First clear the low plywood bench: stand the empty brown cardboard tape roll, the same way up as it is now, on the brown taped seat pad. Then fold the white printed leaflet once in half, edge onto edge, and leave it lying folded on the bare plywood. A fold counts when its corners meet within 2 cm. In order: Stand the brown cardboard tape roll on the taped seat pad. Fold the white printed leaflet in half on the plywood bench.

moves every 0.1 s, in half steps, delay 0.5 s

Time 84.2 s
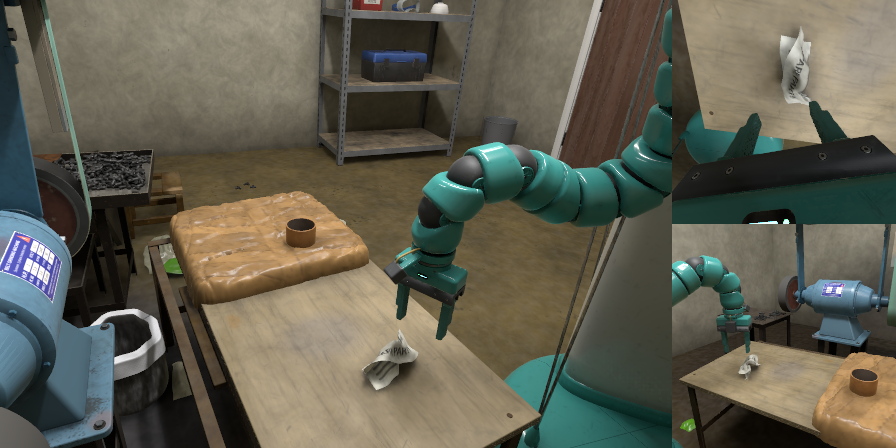C527 R544623399500600500424500566063e597564410

R494502503500538500500
R494504503500540500497
R496504502500540500500
R496504502500540500496
R494504503500538500500
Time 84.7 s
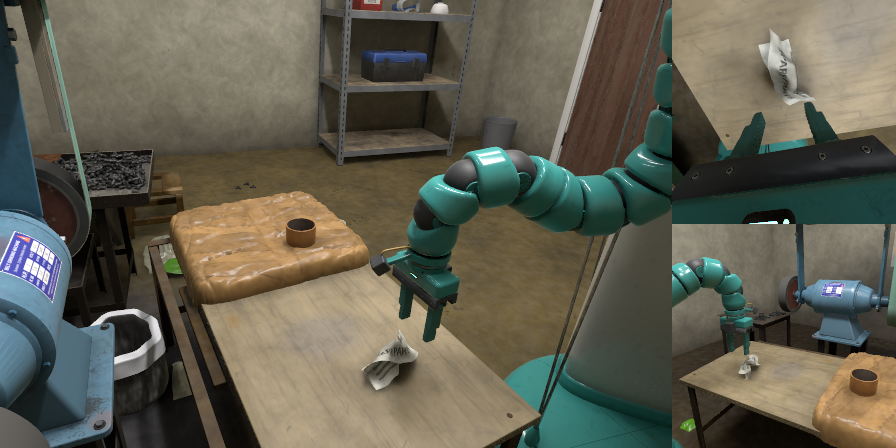C527 R542624399500600500453500588052e596565404

R494504503500538500497
R494504503500540500500
R496502502500540500497
R494502500501538501500
R493502502501538501496
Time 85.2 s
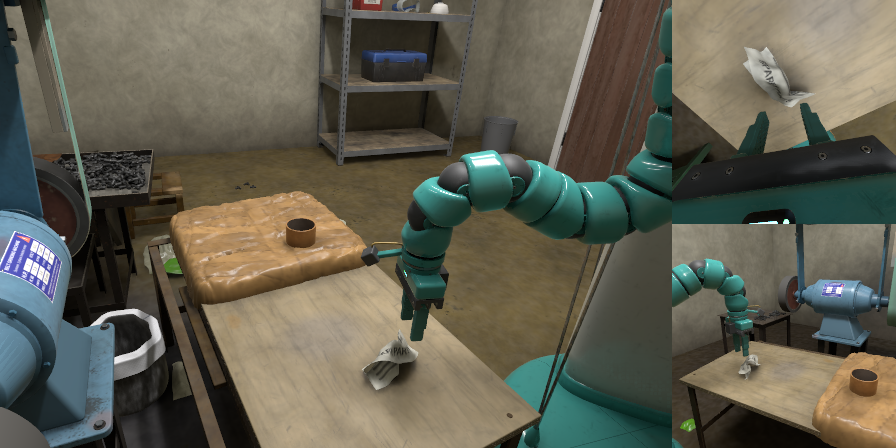C527 R540625400500600500488500599045e594566399

R493502502499540501500
R493502504500540500497
R493502504500538500500
R494504503500538500496
R494504503500540500500
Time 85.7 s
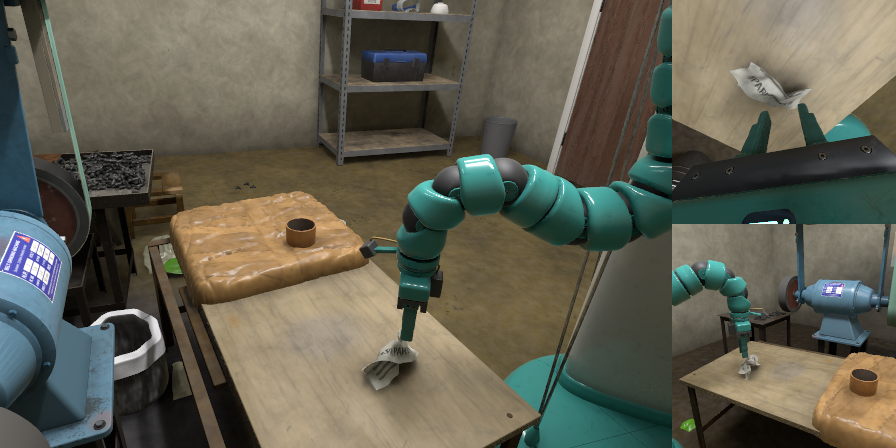C527 R538627400500600500523500597035e592566394

R494502500500540500500
R494502500501536501500
R496506502501532501500
R497522503500520500500
R499538501499510501497
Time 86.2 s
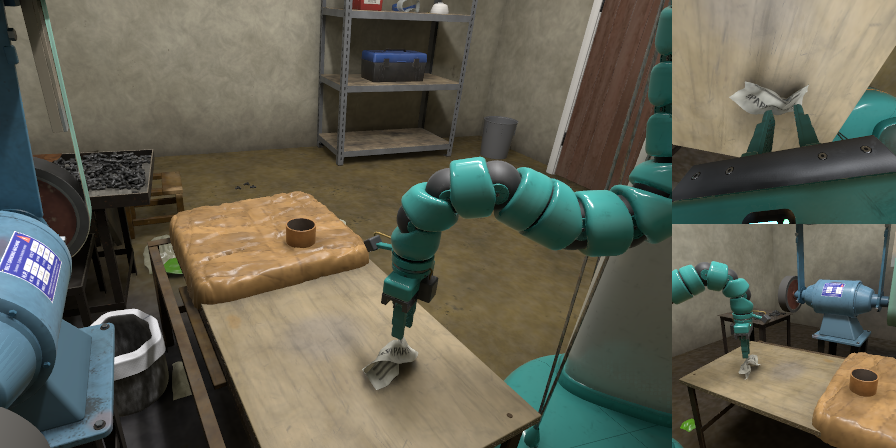C527 R536628401500600500556500583028e590565389

R500544500
R503544500
R503544500
R504542498
R503534500
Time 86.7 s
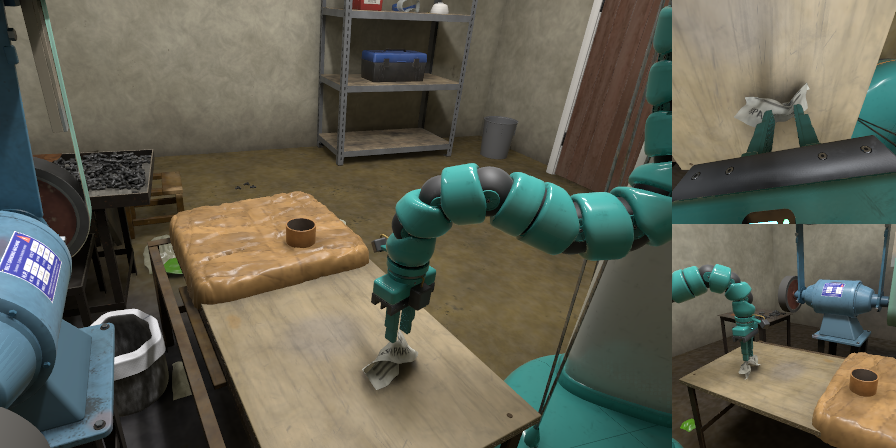C527 R535632402501600500576500565028e587565385

R504524498
R504518498
hold
hold
hold
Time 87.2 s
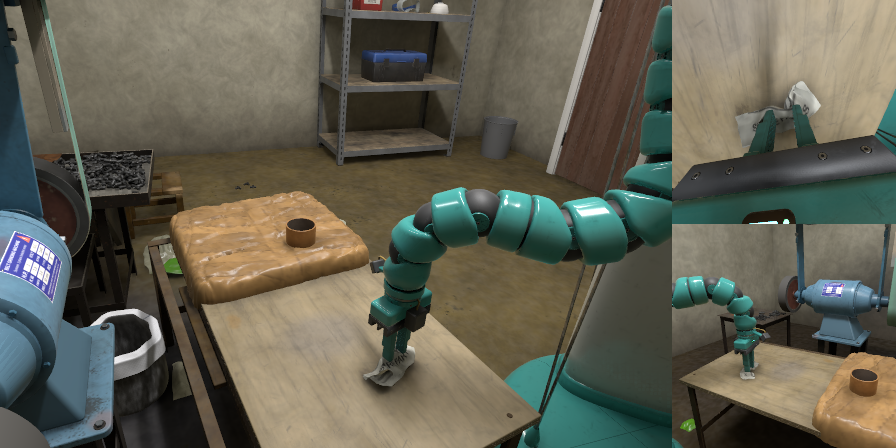C527 R535643402500600500577500564024e587568386

hold
R507478498
R510448495
R518430489
R525432485e519476477
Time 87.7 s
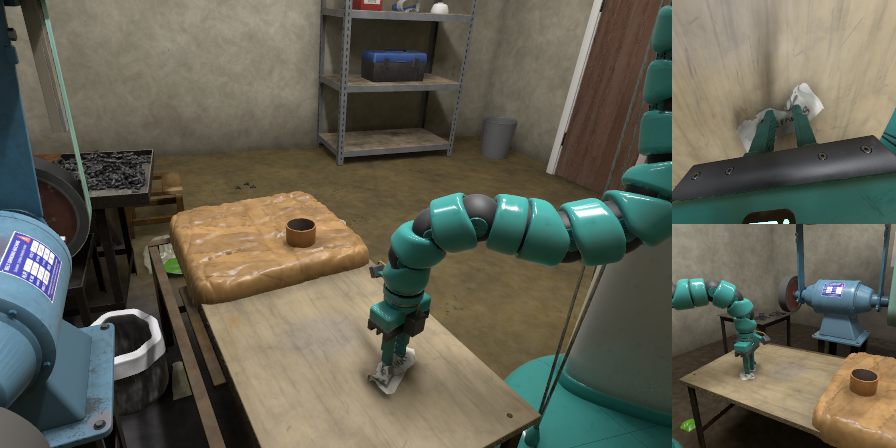C527 R535645402499600500577501564025e587569386

R523444484
R517460488
R511480494
hold
hold
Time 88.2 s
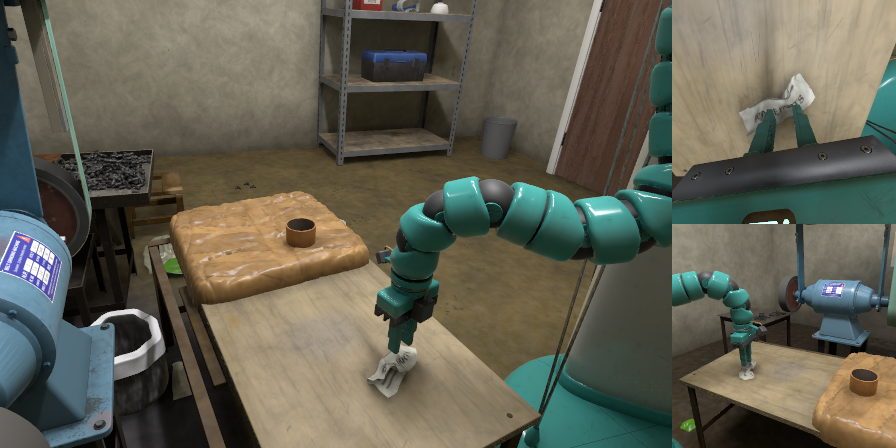C527 R537634400499600500577501564025e590567385

hold
hold
R481508485500490500496
R458520469500480500491
R446532461500476500500
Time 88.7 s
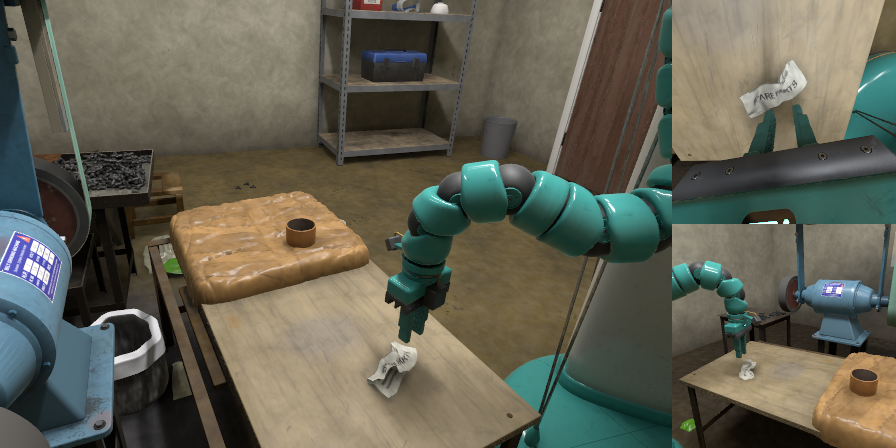C527 R540628398500600500577500564025e593563382

R448536459500476500500
R468542473500484500500
R484544488
R500542494499498501500
R504536496
R508528497
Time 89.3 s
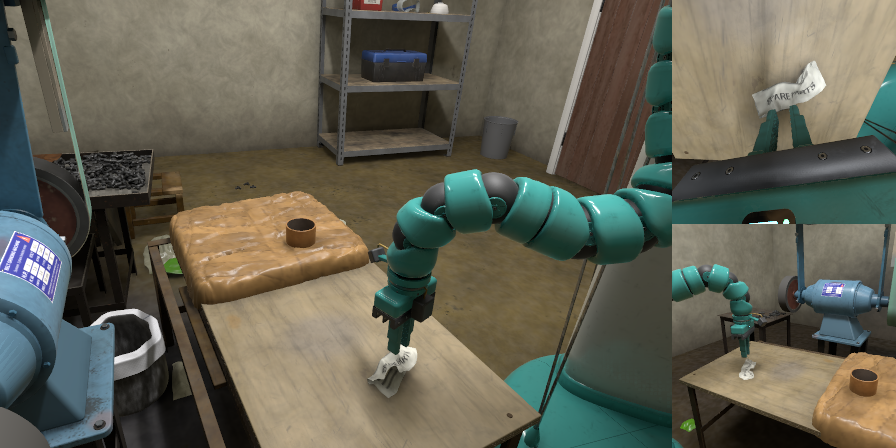C527 R533632393500600500569500572016e586564381

R507518498
R503510500
R500502500
hold
hold
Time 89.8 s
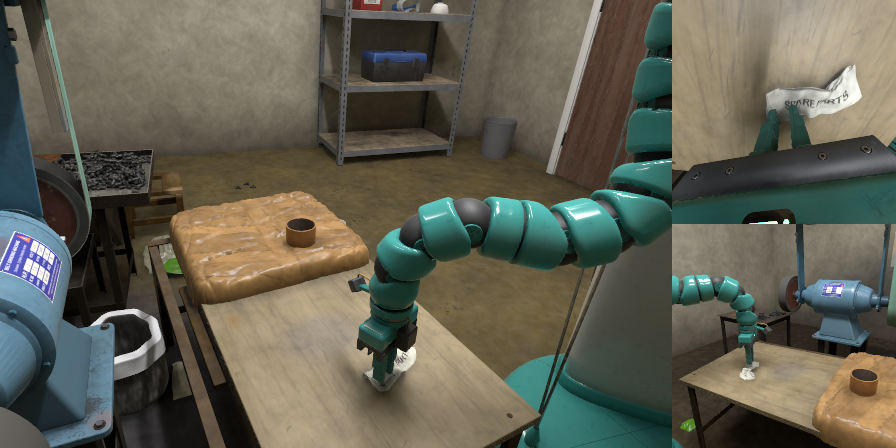C527 R528643389501600500563499577016e582568381

hold
hold
R500500500
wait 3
R507474501
R517450502
R540446504
R561458505
R560472506
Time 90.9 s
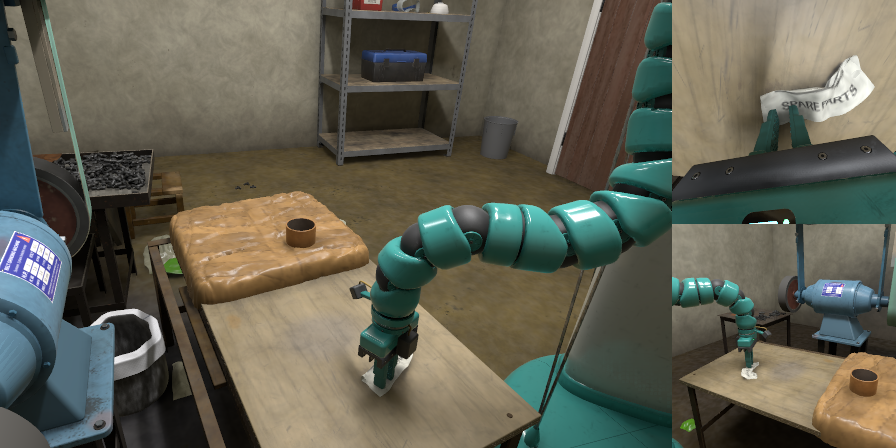C527 R529646389500600500564500577016e582569382

R541482506
R521492503
hold
hold
hold
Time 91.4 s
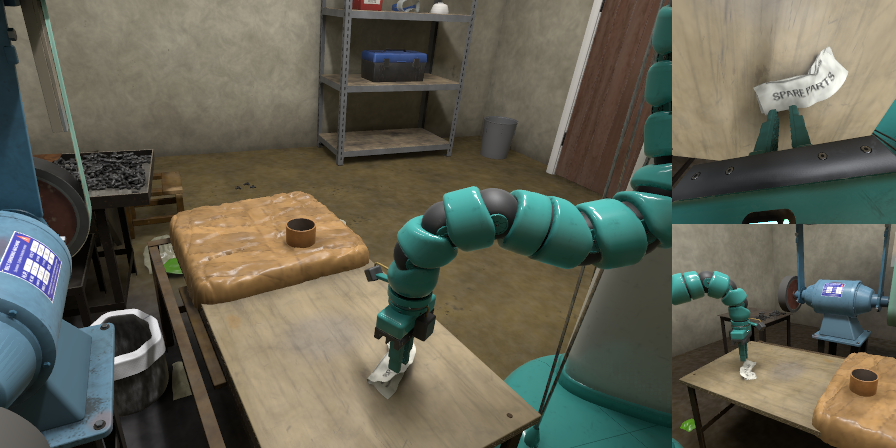C527 R536636390500600500564501577016e591566380

R479504502500496500503
R452510505500492500505
R434512507500490500500
R432514508500490500500
R452522507
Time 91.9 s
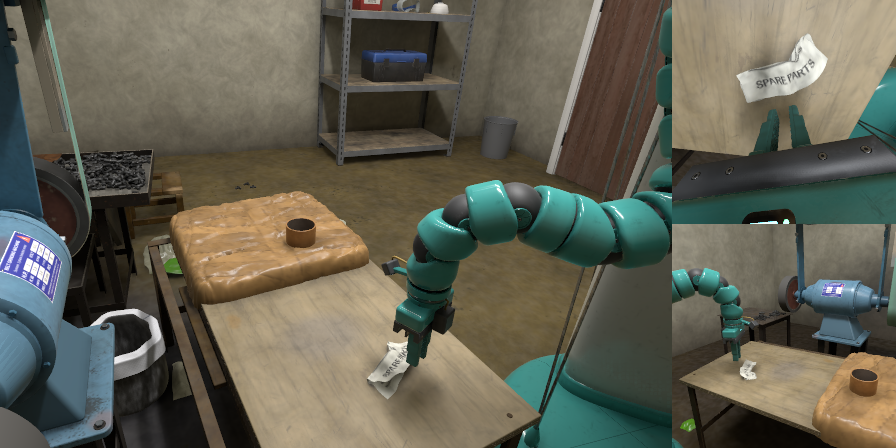C527 R542634390500600500564500577016e596566380

R476530502500496503500
R493532502
R501532499
R503524500
R503516500
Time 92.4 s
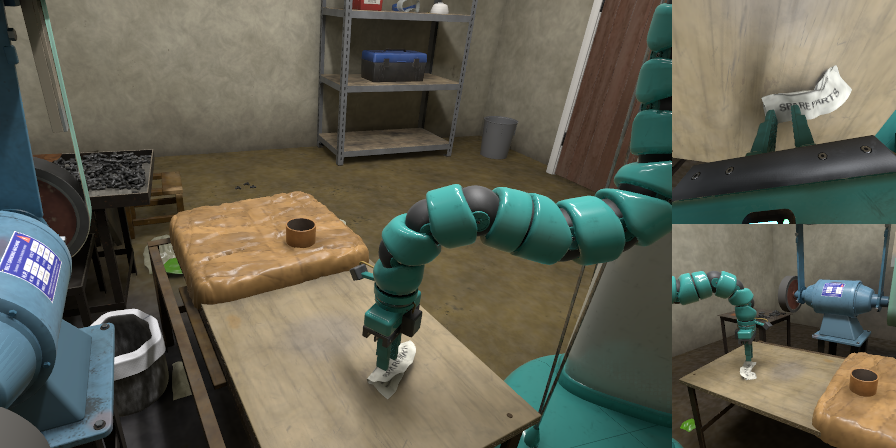C527 R528638392501600500558499582021e583567383

hold
hold
hold
R504480498
R508460500500500500517
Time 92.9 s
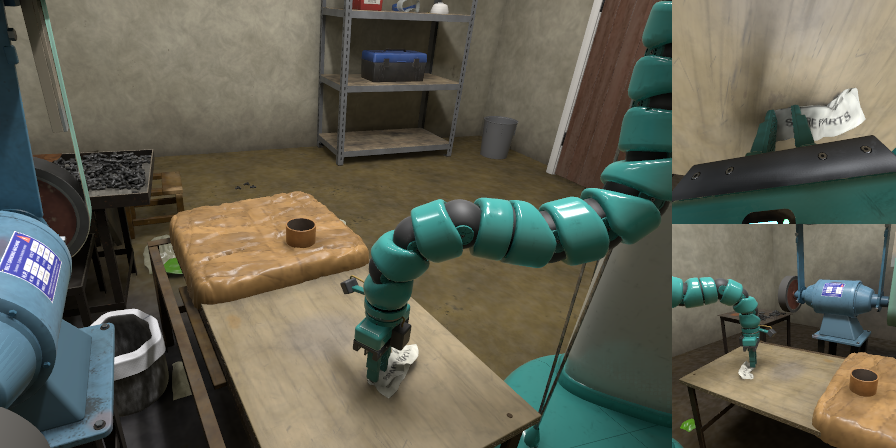C527 R526645392500600500557500582022e580569385

R524448503
R544450508499500499532e538488489
R551458509e545490490
R553470508501500499510e544494497
R543478507
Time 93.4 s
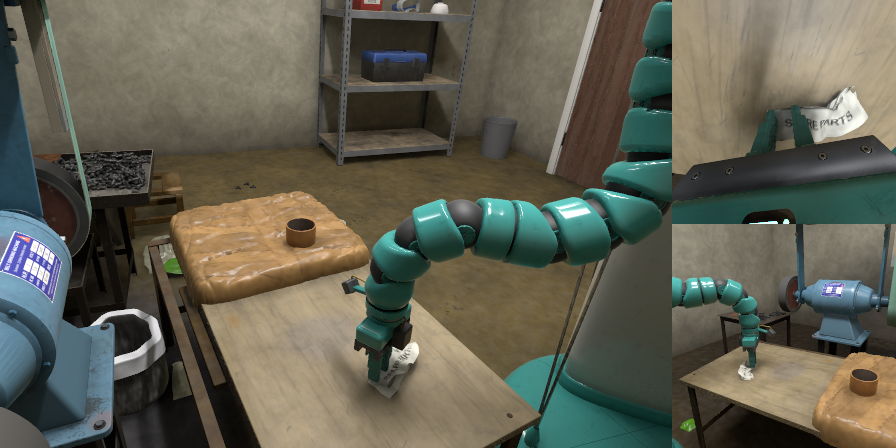C527 R527644392500600500557500582021e580569385

R530484506
hold
R507498501
hold
hold
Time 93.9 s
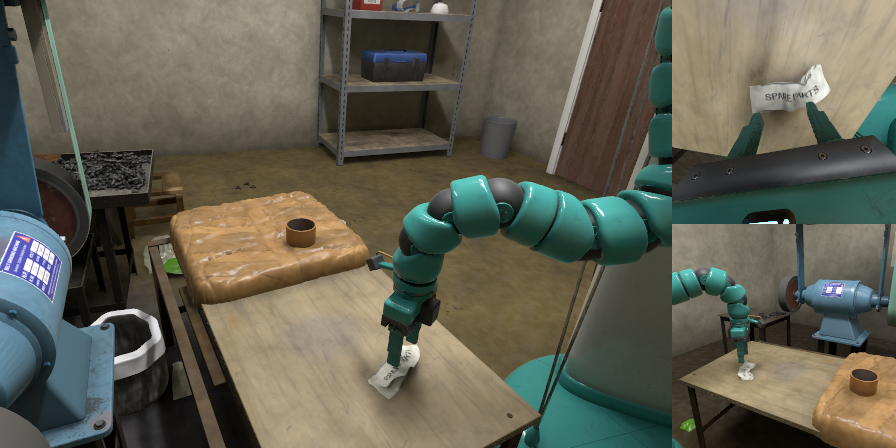C527 R538633394499600500557500582060e591566383

R518502498504496507511
R534506499510492515528
R548510498515490522500
R548512501517488529527
R554520504515486531500
R553524505515484531506
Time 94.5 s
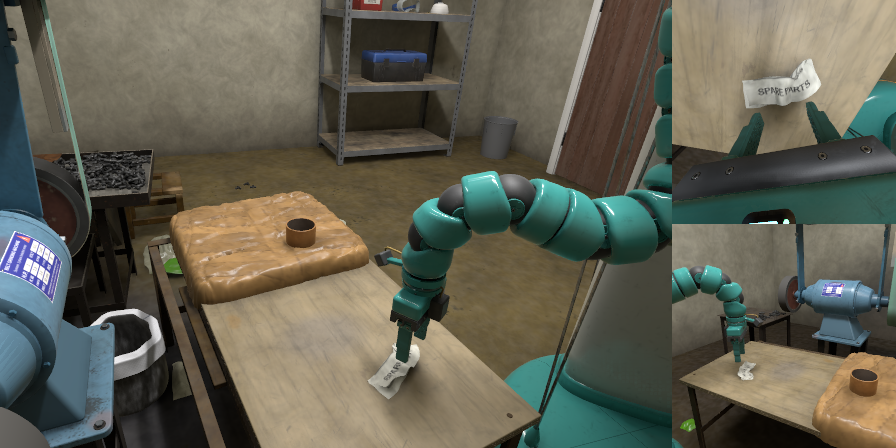C527 R540631394500600500557500582060e594566383

R545524504515484528500
R538522503512488525503
R528516502509490519500
R521510501506494514500
R510504501
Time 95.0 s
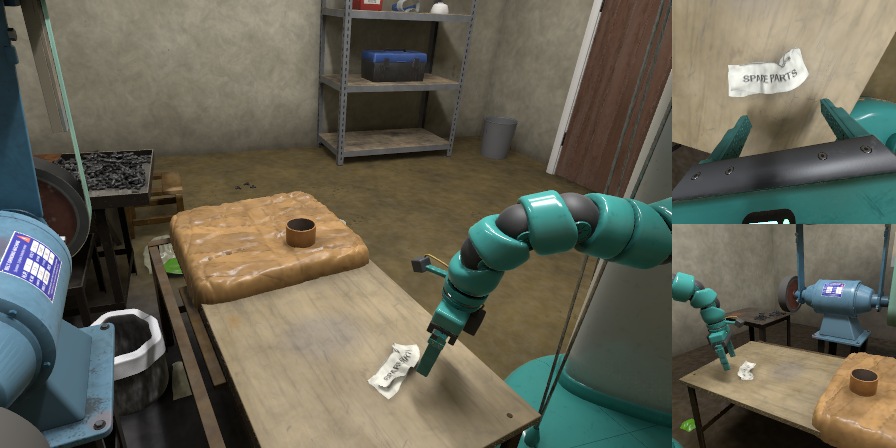C527 R551635395480597511549500587097e619567383

R503502500500498503500
R501500499
hold
R500498500500502500487
R489496500496504493500
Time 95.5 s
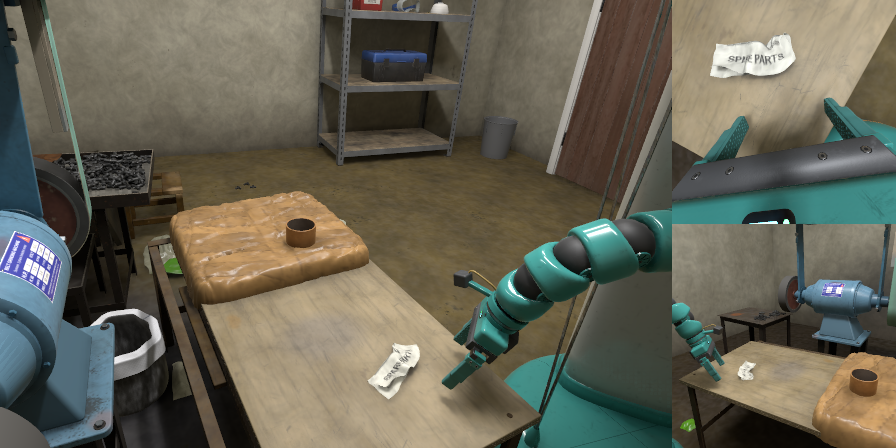C527 R560640395461590517539500592106e639566385

R474494498491508486469
R460490499489512479500
R453488497488516475460
R452486499485516472460
R449484499483516474460
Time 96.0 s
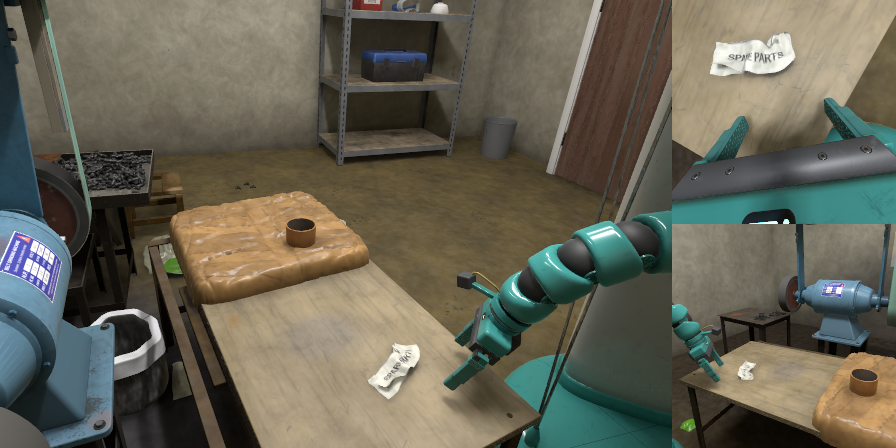C527 R561640395460590517539500592106e640566385

R452484499483516474500
R455488496483514474460
R465506497488510478461
R479526499492508485500
R487534499
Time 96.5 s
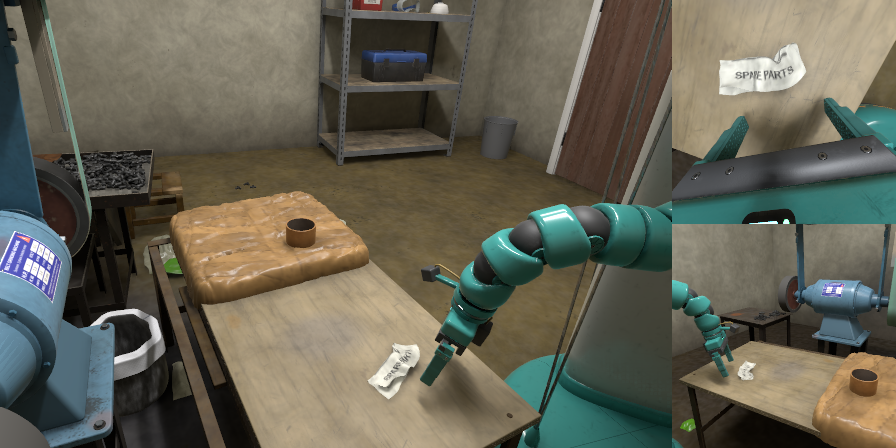C527 R551638395479597511549501587106e620568385

R499536499
R500526500
R501516501500500500503
R501508499
R497502497500500500507
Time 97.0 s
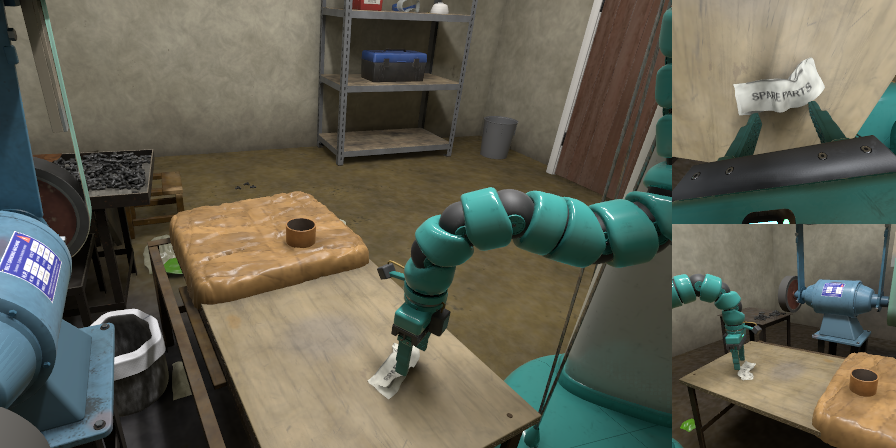C527 R540639395499600501559500581065e595569385

R497500497
R497500497499500501506
R497500494
R496498493500502500507
R494498492
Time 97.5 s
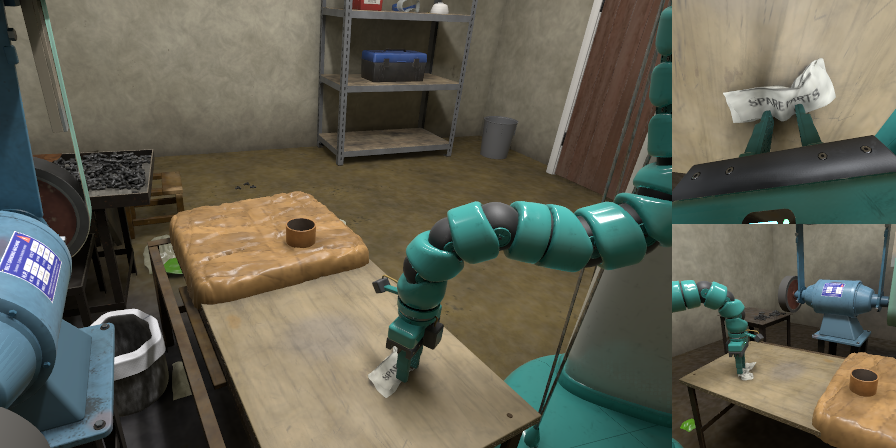C527 R540646394500600500559500581032e594571386

R496500493500502500507
R496500493
R496498493499500501505
R496498493
R496500493500500500504
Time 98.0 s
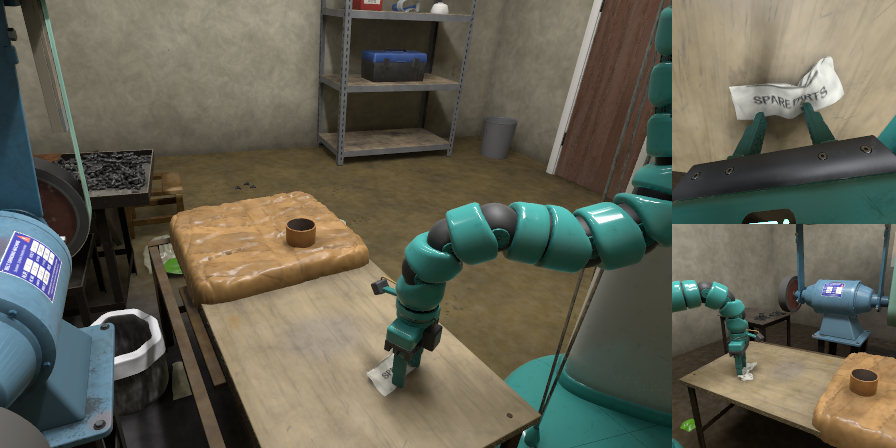C527 R539646393500600500560500580051e593570385

R496500493
hold
hold
hold
R501478499500500503497
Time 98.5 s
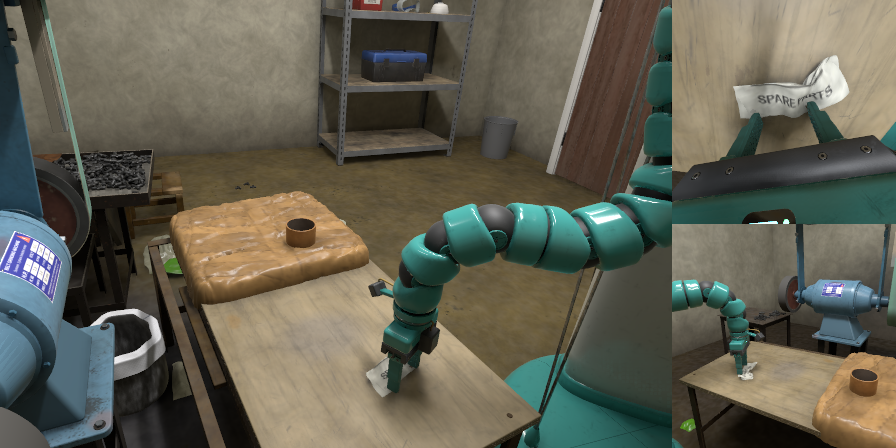C527 R538646391500600500560500580063e592570384

R504458498502500504490
R517456494507496510490
R529468492512492517469
R532478492513492518500
R534488493512492517482
R521492495509494514500
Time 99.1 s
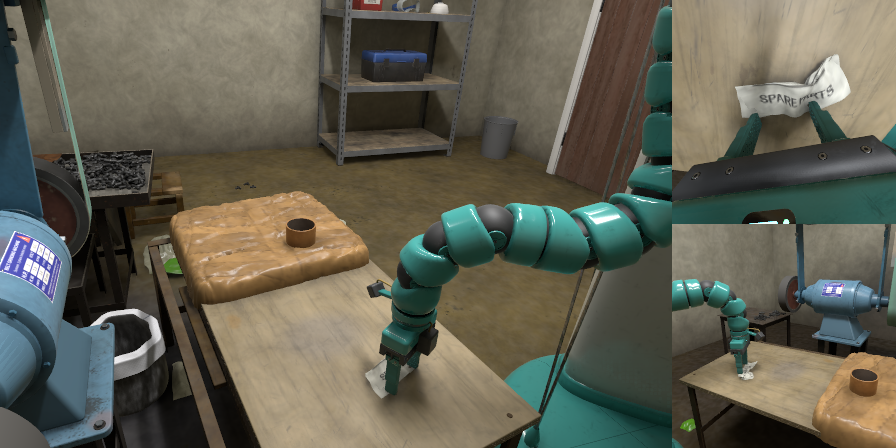C527 R537645390500600500560500580067e591570384

R517496497507496510500
R510498498
hold
hold
R498500517497496494512
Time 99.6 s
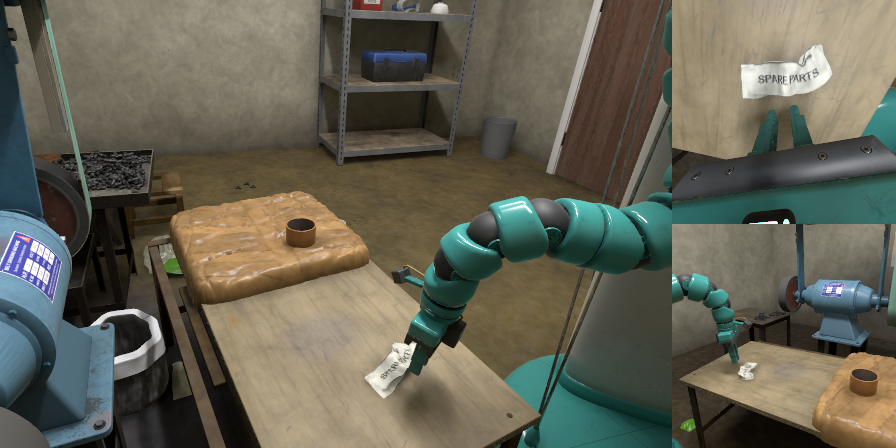C527 R543636389487599508556500583018e607568381

R494502533492490488530
R492502547489486479500
R489504553488486478533
R496516545489488482500
R498528531492492488500
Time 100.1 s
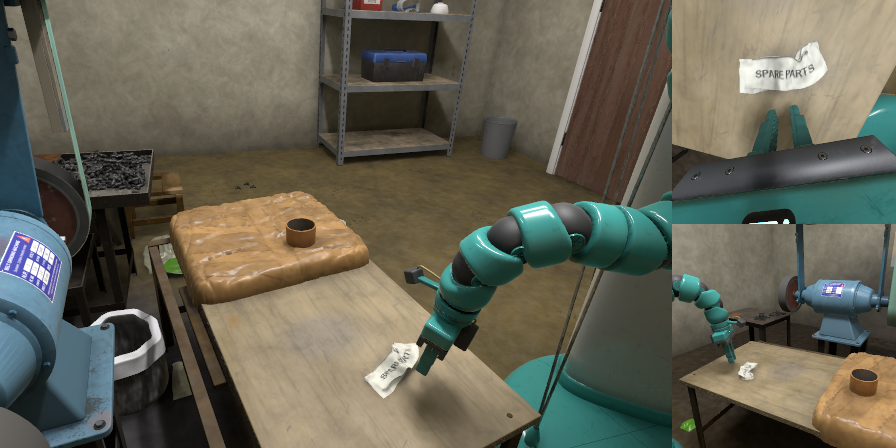C527 R546636388483598511554500584018e612567380

R499532513
R499530504
R503524500
R500514500
R500508500
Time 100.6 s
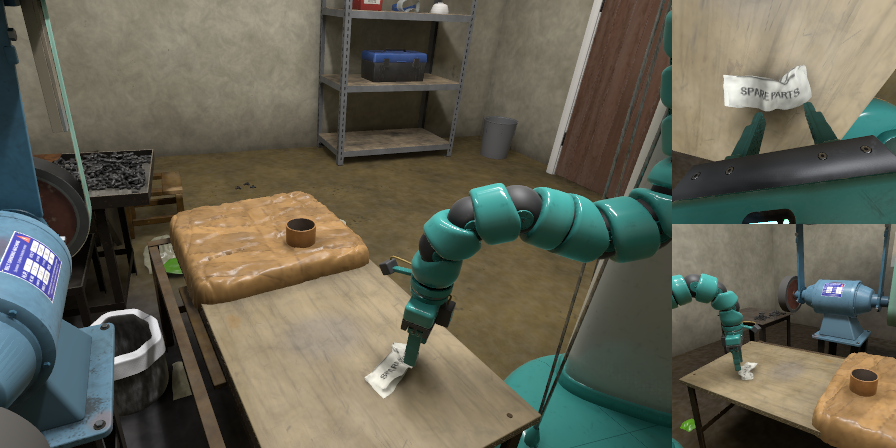C527 R543638399497600501545500589055e600569391

hold
hold
R503500500
R503496500500500500497
R501476499
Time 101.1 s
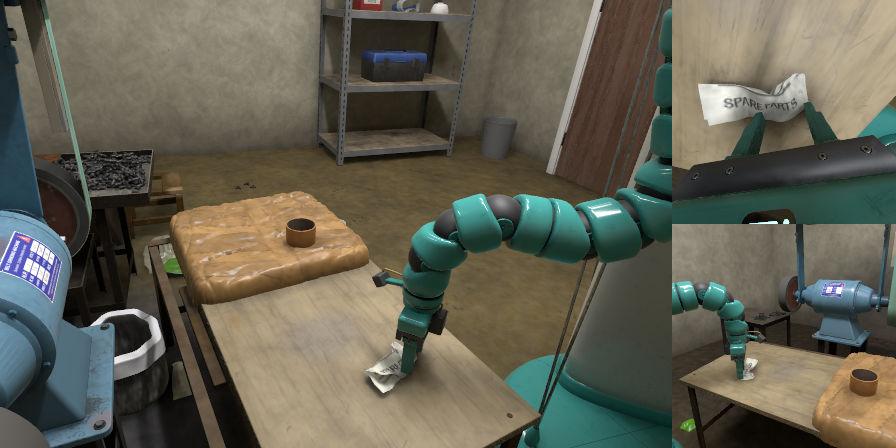C527 R543645401500600500544500590055e597572393

R503458494501500501490e505486486
R503456476506506511482
R507468454511512518479
R508480450512514519500
R507488454511512518494
R507494466508510515500
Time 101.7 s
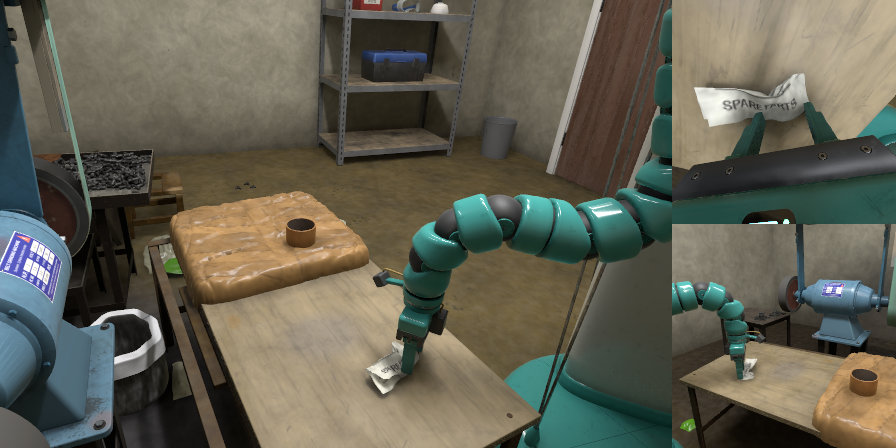C527 R543644401500600500544500590055e597571393

R503494476506506511500
R504496487
R503498494500502503500
hold
hold
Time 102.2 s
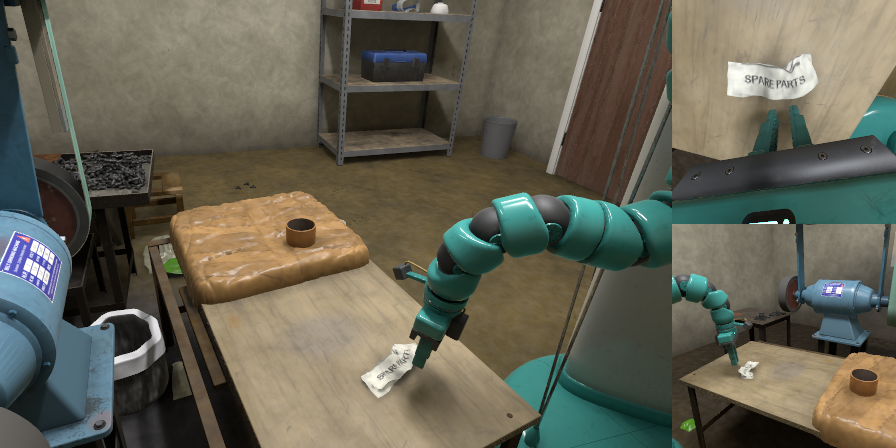C527 R545637392488599508552499586018e608568383

R491500524497494494497
R481504550492488488492
R471506572489484482500
R469508580489484479491
R476516573491486481500
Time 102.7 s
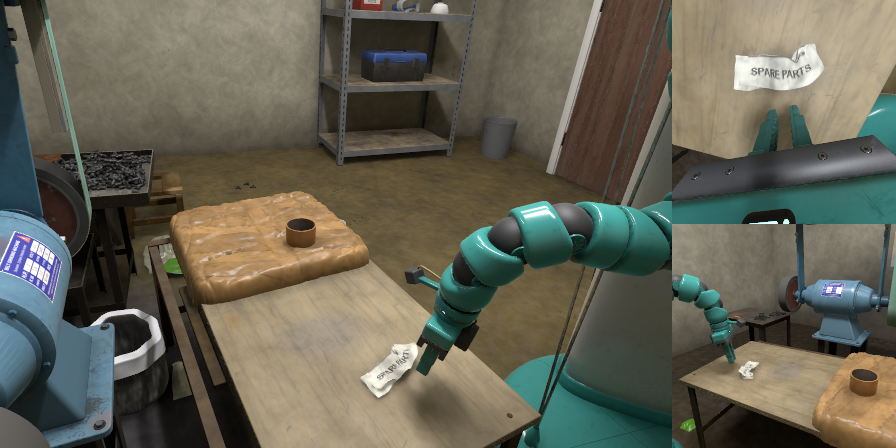C527 R546636388483598511555500584018e612567380

R479522555492490488500
R493530529497494492500
R497528509
R500522500
R501516499
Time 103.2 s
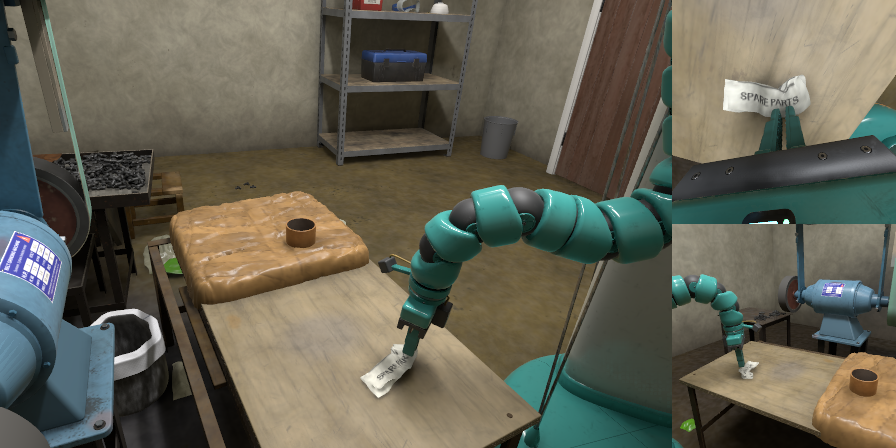C527 R540638402494600504546500589007e599569391

hold
R503504500
hold
hold
hold
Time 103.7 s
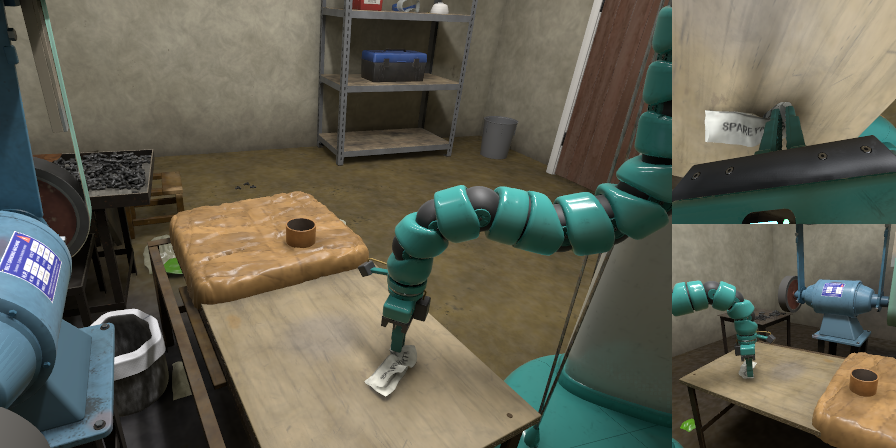C527 R537645409500600500541500591007e591571398

R503474497
R505450488500502503500
R513454460506512511500
R520472431511522518500
R528484420511524518500
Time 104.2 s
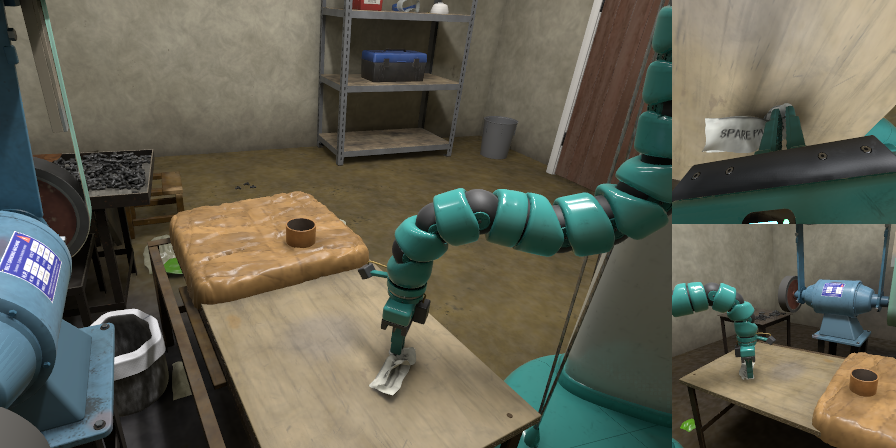C527 R537646409500600500541500591007e591572398

R524488427511522518500
R519492444508518515500
R516496463506512511500
R508498483503506506500
R504498493
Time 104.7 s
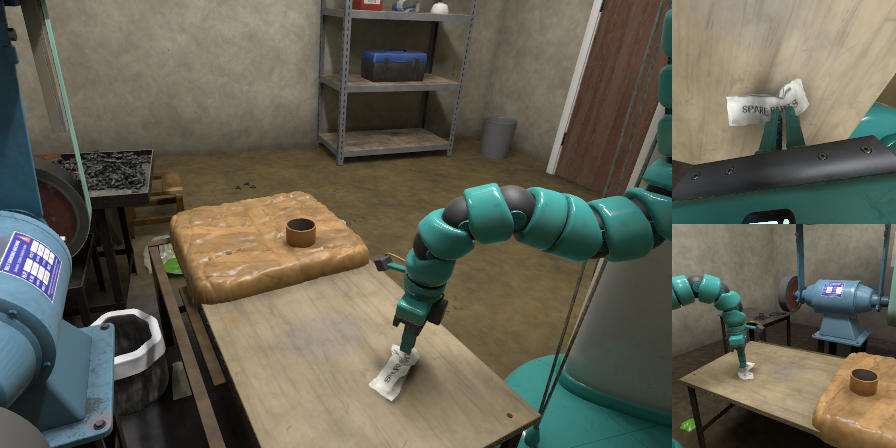C527 R541638399492600506550499586007e599569390

hold
hold
R477486498496500493538
R452472496488500486540
R439462495485500481540
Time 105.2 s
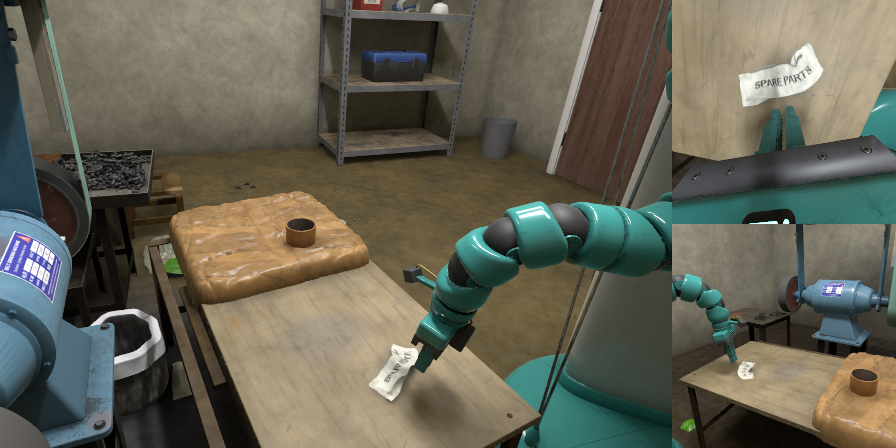C527 R544636389484598513560500580007e610567379

R440462496485500481540
R450466498490500485540
R463474499493500490540
R484486499494500495533
hold
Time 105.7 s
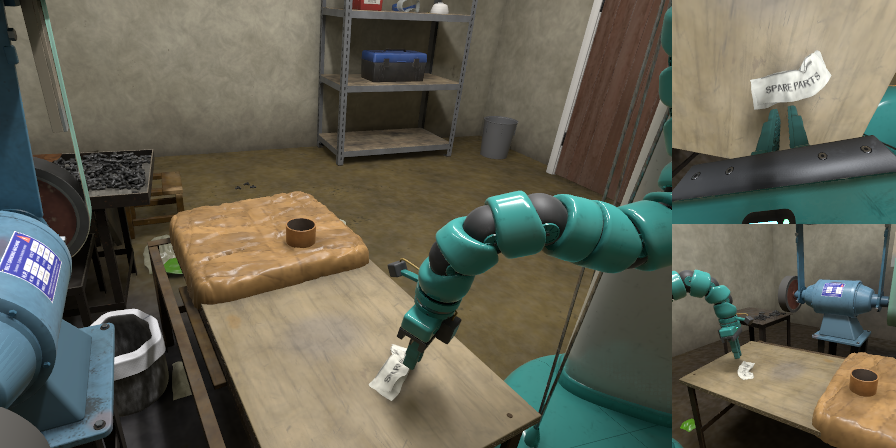C527 R538633388490599508560500580024e603567379

hold
hold
R511476497
R522454494e515480475
R534434490e518466454
